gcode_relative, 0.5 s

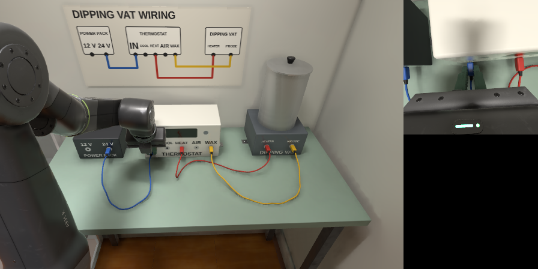R 514 145 55, 36 21 -91, 49 -87 0, 12. Camera 43 -270 593, 71 35 -61, 45 -89 2

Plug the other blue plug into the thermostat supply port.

G91 G1 X5.0 Y2.9 Z1.2 A0.0 B0.0 C0.0 S0.0
